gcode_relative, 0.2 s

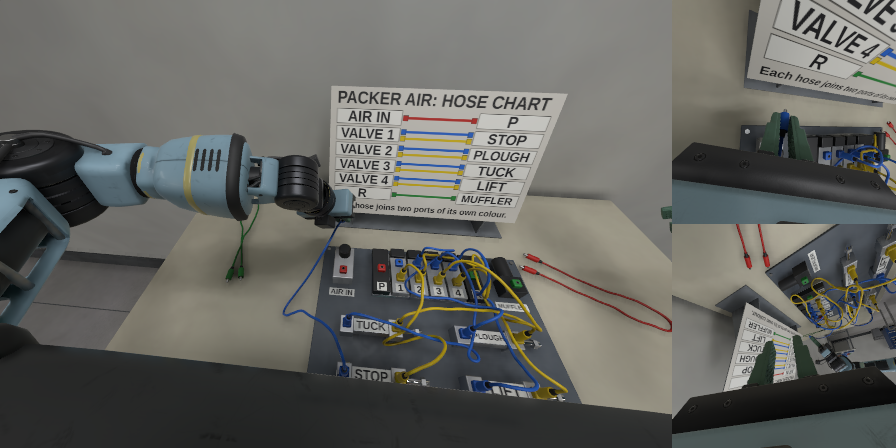R 464 -519 251, 26 70 -67, -94 34 0, 25. L 540 25 114, 44 -34 -83, -14 -94 31, 12. Base. Head 5 50. Camera 174 7 523, 64 6 -76, 9 -100 0

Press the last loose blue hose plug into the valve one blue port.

T2 G91 G1 X-3.5 Y-4.9 Z8.5 A-0.8 B6.6 C5.3 S0.5
